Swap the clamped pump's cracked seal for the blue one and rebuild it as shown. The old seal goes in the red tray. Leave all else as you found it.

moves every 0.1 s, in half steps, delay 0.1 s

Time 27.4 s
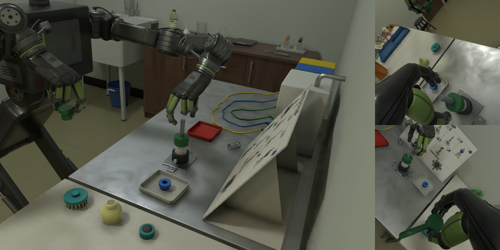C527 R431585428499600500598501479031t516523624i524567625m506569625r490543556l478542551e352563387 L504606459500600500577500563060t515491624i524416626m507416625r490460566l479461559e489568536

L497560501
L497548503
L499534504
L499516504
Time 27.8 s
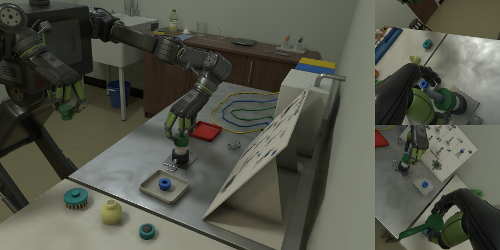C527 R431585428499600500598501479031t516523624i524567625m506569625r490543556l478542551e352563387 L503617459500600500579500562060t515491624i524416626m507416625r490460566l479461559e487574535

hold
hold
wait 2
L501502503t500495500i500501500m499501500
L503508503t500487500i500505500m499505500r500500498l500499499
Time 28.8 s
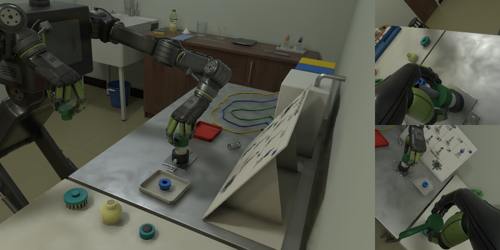C527 R431585428499600500598501479031t516523624i524567625m506569625r490543556l478542551e352563387 L504620460500600500579500562045t515481624i524421625m506421625r490460565l478460559e487575535

Lt500508500i500498500m500498500
Lt500504500
Lt500495500i500505500m500505499
Li500505500m500505500
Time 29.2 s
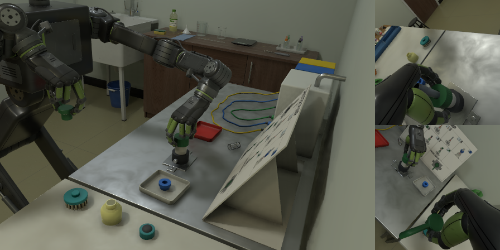C527 R431585428499600500598501479031t516523624i524567625m506569625r490543556l478542551e352563387 L504620459500600500579500562052t515487624i524420625m506420625r490460566l478461560e487575535

Li500505500m500505500
Lt500496500i500504500m500504500
Lt500496500i500505500m500505500
Li500499500m501500500
Lt500492499i499504500m500503499
Lt502475494i499512498m500511497r500500497l501500498
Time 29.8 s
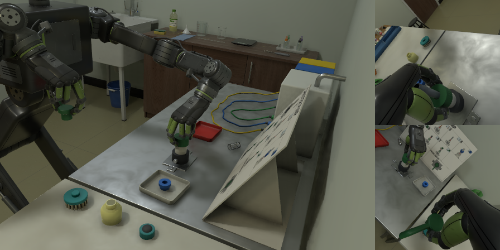C527 R431585428499600500598501479031t516523624i524567625m506569625r490543556l478542551e352563387 L504620459500600500579500562041t515481624i524425625m507425625r490460566l478461560e487575535

Lt504461486i498521495m499520493
Lt504459483i498523493m499522492r500500497l501500497
Lt504458482i497524493m499523491r500500497
Li497524493m499523491r500500497l500500498
Lt504458482r500500497l500500498
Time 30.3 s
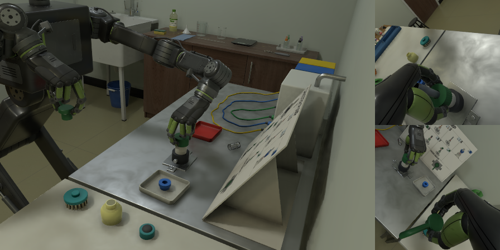C527 R431585428499600500598501479031t516523624i524567625m506569625r490543556l478542551e352563387 L504620460500600500579500562037t516478624i524426625m506426625r490460562l479461556e487575535

Lr500500497l500499498
hold
Lr500499497l500499498e500494500
L499498502500496500500
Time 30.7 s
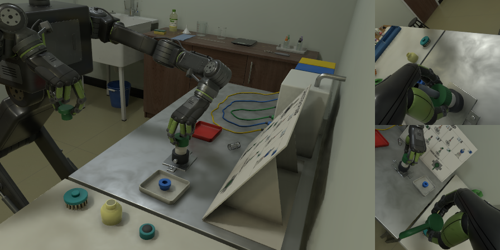C527 R431585428499600500598501479031t516523624i524567625m506569625r490543556l478542551e352563387 L504620460500600500579500562037t516478624i524426625m505426625r490460559l479460554e487575535

L499498502500490500500
L501498503498482499500r499499499l500499498
L501498503498478499500
L502498501500474500500
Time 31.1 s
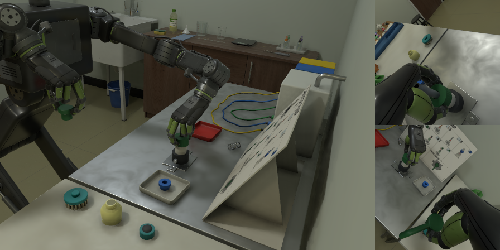C527 R431585428499600500598501479031t516523624i524567625m506569625r490543556l478542551e352563387 L504620460500600500573500568037t513478624i524427625m506426625r490459557l478459552e488576539

L504498499500472500500r500498499
L504498499498470499500
L504496499498470499500t511457482
L504496499498472499500e507498528
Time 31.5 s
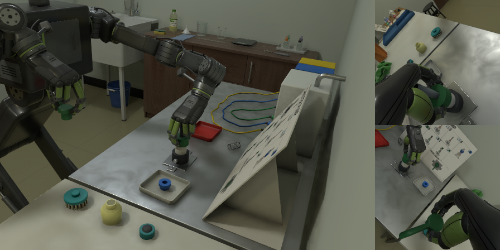C527 R431585428499600500598501479031t516523624i524567625m506569625r490543556l478542551e352563387 L504621460500600500559500581036t509478624i526428625m505426625r490457556l478458551e489578545

L504496499498474499500t514457482
L504496499500478500500
L504496501500482500500
L504496501
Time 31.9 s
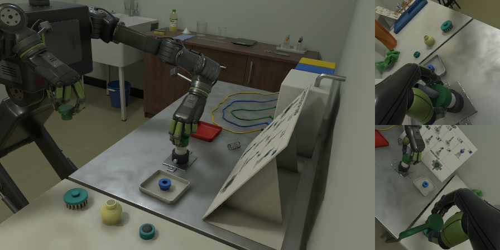C527 R431585428499600500598501479031t516523624i524567625m506569625r490543556l478542551e352563387 L504620460499600501545500589036t512479624i526428625m505427625r490457556l478458551e490578549

hold
Rt500518496
hold
L501496503498496499500
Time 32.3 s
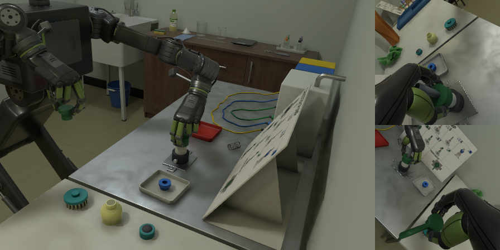C527 R431585428499600500598501479031t515523624i524567625m506569625r490543556l478542551e352563387 L504620459500600500543500590036t516479624i525427625m504428625r490457556l478458551e490578549

L501496503498484499500
L501496503500466500500i496524492m501521492
L501496504500448500500
L499496504498436499500
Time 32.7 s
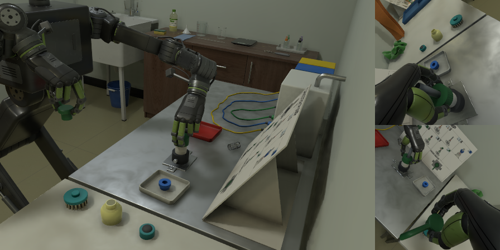C527 R431585428499600500598501479031t514523624i524567625m506569625r490543556l478542551e352563387 L504620459500600501526499597036t519479624i525427625m505428625r490457556l478458551e491578554

Rt503519496 L499496504498430499500
L499496504500428500500t502457481m501520492
L499496502500428500500
L499496502500428500500
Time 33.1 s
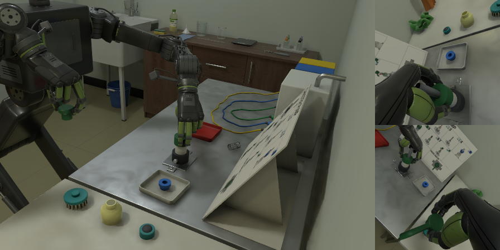C527 R431585428499600500598501479030t515523625i524567625m506569625r490543556l478542551e352563387 L504620460500600501474499597037t519479624i525427625m506428625r490457556l478458551e492577559

L499496502500426500500
L500496500498426499500
L502496501498428499500e495500458
L502496501500428500500
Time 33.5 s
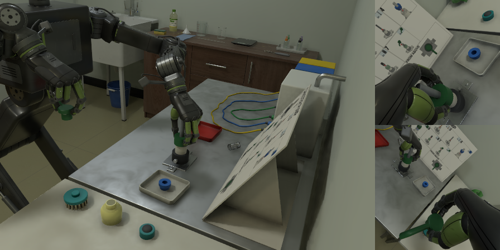C527 R431585428499600500598501479030t515523625i524567625m506569625r490543556l478542551e352563387 L504620460500600500427500568037t518480624i525428625m506428625r490457556l478458551e491578553

L502498501500428500500
L502498501500428500500
L502498501500426500500
L502498501501426498500e480498434
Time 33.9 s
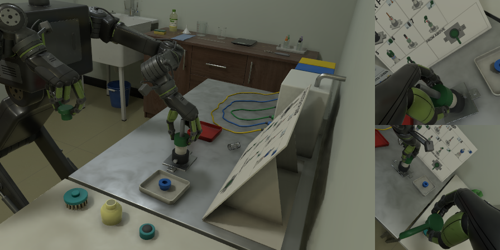C527 R431585428499600500598501479030t515523625i524567625m506569625r490543556l478542551e352563387 L504620460499600499401499514037t516480624i525428625m506428625r490457556l478458551e487580540

L501498503503428499500e482484437
L501498503502428501500e482470435
L503498503500426500500e482460437
L503498503500428500500e478458435
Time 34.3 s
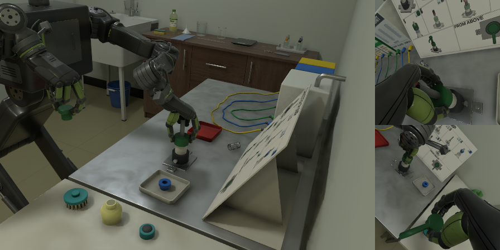C527 R431585428499600500598501479030t515523625i524567625m506569625r490543556l478542551e352563387 L504620459500600500406500467037t515480624i524429625m506428625r490457556l478458551e484575527

L503498503502428501500t505455482i496521494e472458435
L503498503502430501500e468460440
L503498503500442500500
L503496503500456500500e474480466
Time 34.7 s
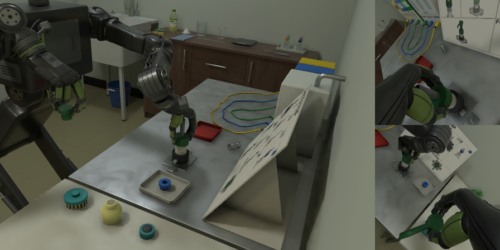C527 R431585428499600500598501479030t515523625i524567625m506569625r490543556l478542551e352563387 L504620459500600500435500424037t513480624i523429625m506428625r490457556l478458551e477568515

L502496505500476500500t509455481
hold
hold
hold
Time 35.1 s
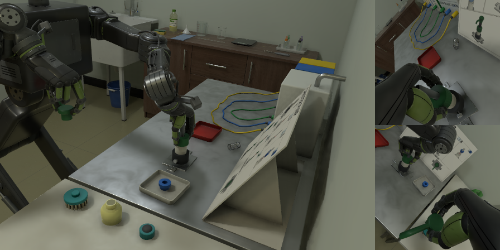C527 R431585428499600500598501479030t515523625i524567625m506569625r490543556l478542551e352563387 L504620459500600500447500415037t513480624i523428625m506428625r490457556l478458551e476566512

Lt504475494i499511498m500511497
Lt499500500i500501500m500501500
Lt500502500i500498500m500498500
Lt500503500i499496500m500496500
Lt502509499i500489500m500489500r500501502l500501501
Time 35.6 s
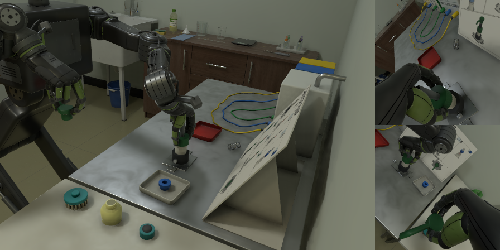C527 R431585428499600500598501479030t515523625i524567625m506569625r490543556l478542551e352563387 L505620460500600500447500415044t512485624i523427625m506426625r490457556l478458551e476566513

Lt503508499i500491500m500491500r500503503l501503503
Lt502505500m500495500r500502506l501502505
Lt501500501r500501504l500501503
Lt500498501l500500502
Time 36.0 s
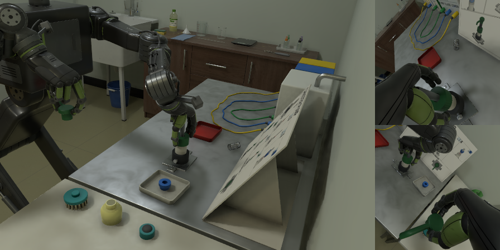C527 R431585428499600500598501479030t515523625i524567625m506569625r490543556l478542551e352563387 L505620460500600500447500415059t515492624i523418625m506417625r490460560l479461555e476566513

Lr500500502l500500502
Lt500498500
Lr500500502
Lr500500502l501500502
Lr500500502
Lr500500502
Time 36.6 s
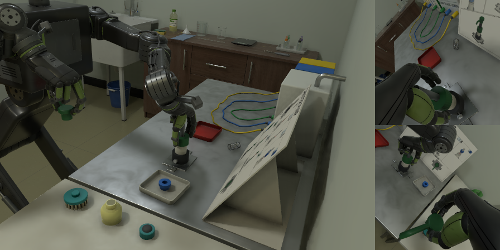C527 R431585428499600500598501479030t515523625i524567625m506569625r490543556l478542551e352563387 L505620460500600500447500415056t515489625i523418625m506417625r490460565l479461559e476566512

L497500503l500500501
hold
L499498504
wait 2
L499498504500514500500
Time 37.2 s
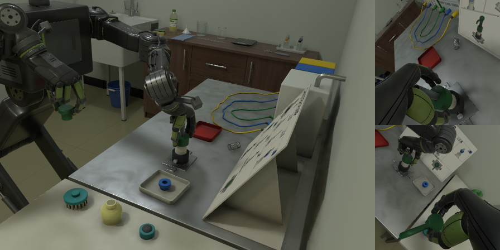C527 R431585428499600500598501479030t515523625i524567625m506569625r490543556l478542551e352563387 L504620460500600500447500415056t515489625i523418625m506417625r490460566l479461559e476566513

L499498502500534500500
L501496503500560500500e532484543
L499496502500582500500e540464561
L499498504500592500500
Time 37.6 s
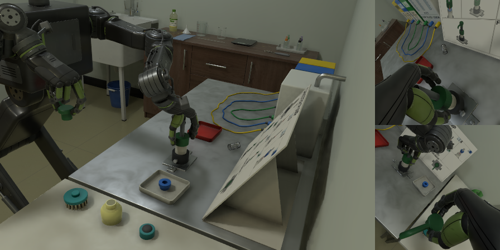C527 R431585428499600501598501479030t515523625i524567625m506569625r490543556l478542551e352563387 L504620459500600500416500445056t515489625i523418625m506417625r490460566l479461559e483562522

L498500506499594502500
L499498504499592502500
L499498502498592499500
L497498501498592499500
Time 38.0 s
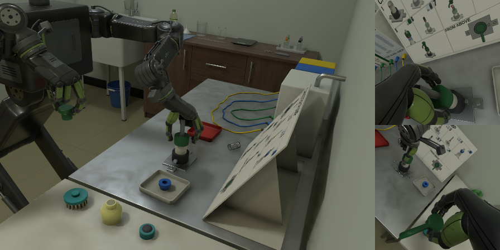C527 R431585428499600500598501479030t515523625i524567625m506569625r490543556l478542551e352563387 L504620460500600500401500514056t515489625i523418625m506417625r490460566l479461559e491559539

L499498502500592500500e518492576
L499496502500592500500
L499496502499592502500
L501498503497584501500
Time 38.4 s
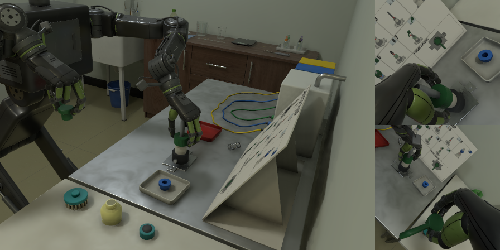C527 R431585428499600500598501479030t515523625i524567625m506569625r490543556l478542551e352563387 L504620460500600501434499575056t515489625i523418625m506417625r490460566l479461559e494558554

L503498503497574501500e503500528
L502498501499570502500
L502496501497570501500
L499498502497570501500
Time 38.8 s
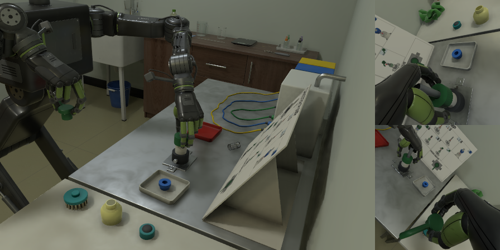C527 R431585428499600500598501479030t515523625i524567625m506569625r490543556l478542551e351563387 L504620460500600500490500600056t515489625i523418625m506417625r490460566l479461559e494560558

L501496503500572500500e496544480
L499498502501576498500e493556466
L499500502500580500500
L499500502500586500500
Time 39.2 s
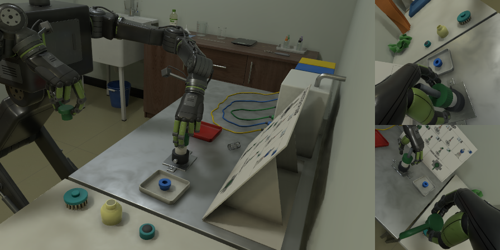C527 R431585428499600500598501479030t515523625i524567625m506569625r490543556l478542551e352563387 L504620460500600501540499592056t515489625i523418625m506417625r490460566l479461559e493570551

L499496502498584499500
L497498501498564499500
L499498502500538500500
L499496504501516498500
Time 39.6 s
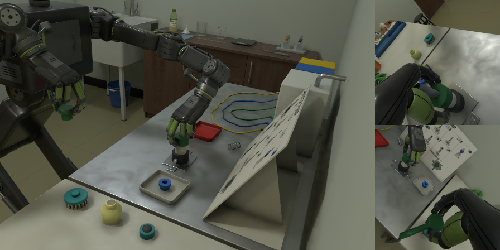C527 R431585428499600500598501479030t515523625i524567625m506569625r490543556l478542551e352563387 L504620459499600500578501563056t515489625i523418625m506417625r490460566l479461559e489570536

L499496504501504498500
L501498504
hold
Lt500495500i500505500m500505500
hold
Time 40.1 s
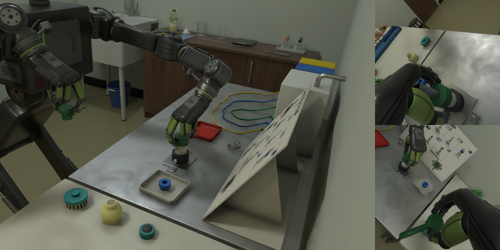C527 R431585428499600500598501479030t515523625i524567625m506569625r490543556l478542551e352563387 L504620460500600500579500562056t515489625i523418625m506418625r490460566l479461559e489570536

Lt500495500i500505500m500505500
Lt500496500i500505500m500505500
Lt500496500i500505500m500505500
Lt500496500i501500500m500505500
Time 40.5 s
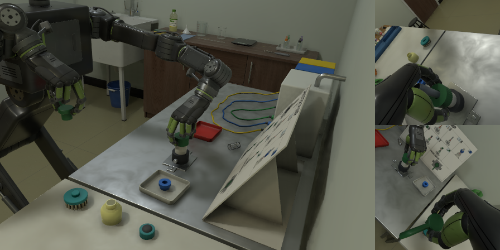C527 R431585428499600500598501479030t515523625i524567625m506569625r490543556l478542551e352563387 L504620459500600500579500562043t515482625i523424626m506425626r490460566l479461559e489570536

Lt500496500i500499500m501500500
Lt500498500i500502500m500502500
Lt501489498i499508499m500507498r500500499l500500499
Lt502480495i499513498m499512496r500500497l501500497
Lt502475493i499514497m500514495
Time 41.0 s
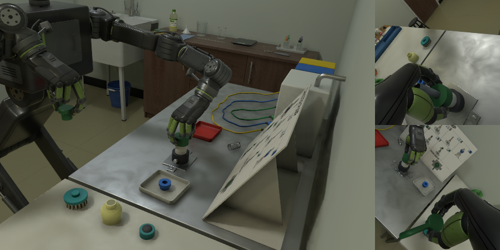C527 R431585428499600500598501479030t515523625i524567625m506569625r490543556l478542551e352563387 L504620459500600500579500562039t515479624i524425626m506426625r490460564l479461558e489570536

Lr500500497l501499497
Lt502475493i498515497m500515496r500500497l501500498
Ll500500498
Lr500500497l500500498
L499498504500494500500
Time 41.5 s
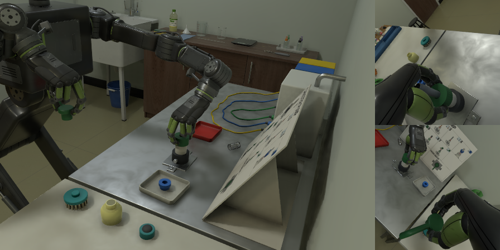C527 R431585428499600500598501479030t515523625i524567625m506569625r490543556l478542551e352563387 L504620459500600500579500562038t515478624i524425625m506427625r490460560l479461554e489570536

L499496504500480500500r500499497l500499498
L501496504500464500500
L501496504500450500500
L501496504498440499500i499514497r499499498l500499499e514496562
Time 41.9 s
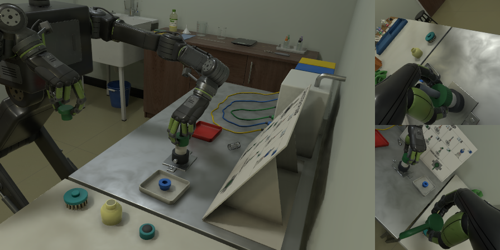C527 R431585428499600500598501479030t515523625i524567625m506569625r490543556l478542551e352563387 L504620459500600501565500576037t514478624i524425625m506427626r490459558l479460552e491571544

L501496504498436499500
Rt503519495i498491498 L501496504500434500500
L501496503500434500500
L499496502498436499500e507472530
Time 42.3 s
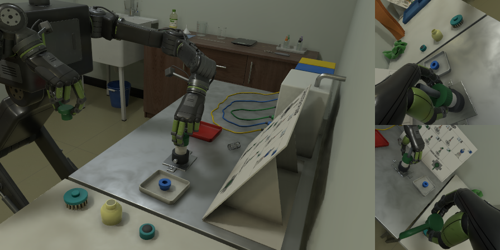C527 R431585428499600500598501479031t516523625i524568626m506569625r490543556l478542551e352563387 L504620460500600501522499597037t514478624i524425625m506427626r490458556l478459551e493568556

L499496502498436499500
L499496502500436500500
L499496502500436500500
L499496502500434500500
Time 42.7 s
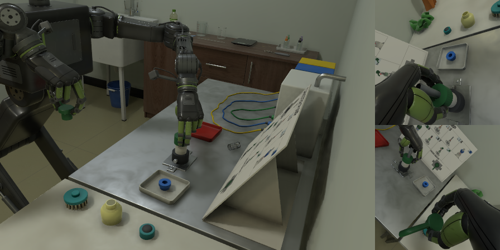C527 R431585428499600500598501479031t517523625i523568626m506569625r490543556l478542551e352563387 L504620460500600500474500597037t515479624i524426625m506427626r490458556l478459551e494563559

L499496502500434500500
Rt500518495 L501496503498440499500t504474492r500499499l500499499
L501494503498450499500e498494474
L499494502500464500500
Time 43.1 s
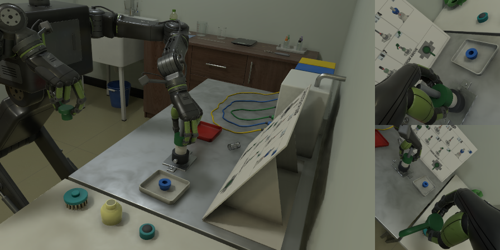C527 R431585428499600500598501479031t516523624i523568626m506569625r490543556l478542551e352563387 L504620460500600500434500575037t515479624i524426625m506428626r490458556l478458551e494562555

hold
L500494500500496500500
hold
hold
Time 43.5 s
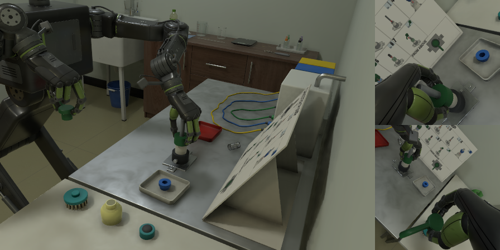C527 R431585428499600500598501479031t516523624i523568626m506569625r490543556l478542551e352563387 L504620460500600500426500567037t516480624i524426625m506428626r490457555l478458550e493562553

L499494502500486500500
L499494502500468500500
L499494502500450500500
L499494502500438500500
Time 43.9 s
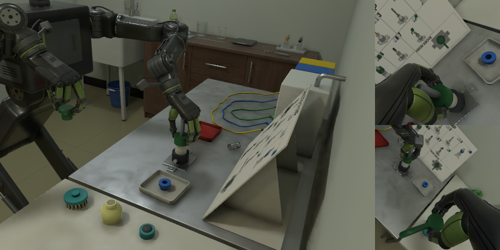C527 R431585428499600500598501479031t516523624i523568626m506569625r490543556l478542551e352563387 L504620460500600500410499543037t516480624i524427625m506428626r490457555l478458550e493562548

L499494502500432500500e488498443
L501494503500432500500
L502494501501432498500
L502494501501432498500t503473493i498512498m499512496
